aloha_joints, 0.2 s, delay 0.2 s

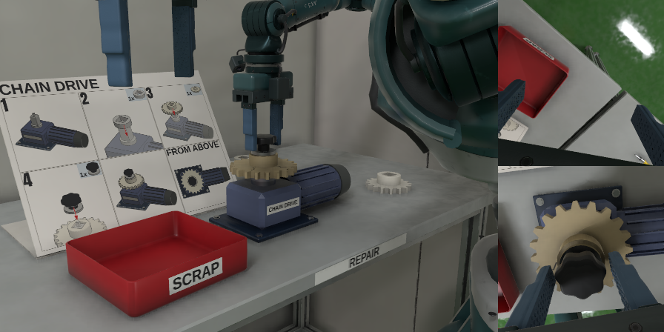R joints 117 45 -116 122 -77 75 93, 373 -163 1004, 0 0 -100, -36 -93 0, 56. L joints -23 131 46 118 130 -85 51, 348 229 1153, 0 0 -100, 0 100 0, 110. Torso joints 409. Base. Camera 75 676 1183, 35 -90 -25, -93 -36 -1
[-0.410, 2.285, 0.808, 2.068, 2.263, -1.482, 0.896, 1.00, 2.048, 0.780, -2.018, 2.133, -1.336, 1.311, 1.615, 0.51, 0.409, 0.000, 0.000, 0.000]

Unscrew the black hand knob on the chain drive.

[-0.410, 2.284, 0.807, 2.069, 2.261, -1.481, 0.896, 1.00, 2.116, 0.748, -2.100, 2.131, -1.302, 1.256, 2.503, 0.51, 0.410, 0.000, 0.000, 0.000]
